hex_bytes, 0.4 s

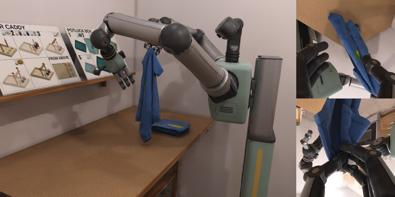R 30 74 1392, 3 59 -80, 97 18 16, 0, tips 0 -6 145, 23 -1 144, 0 10 149, -23 -3 144. L -100 186 1185, 34 73 59, -48 -40 78, 64, tips 0 42 145, 23 -41 147, 0 -40 146, -23 -41 147. Base. Camera 1363, 1 22 97, 100 -4 0

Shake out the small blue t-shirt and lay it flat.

7B480B7DD80D7E07A5FFF8008008008008008008008008008008008009017858CA82474A4D6812800826807800800800800800800800800800800800800
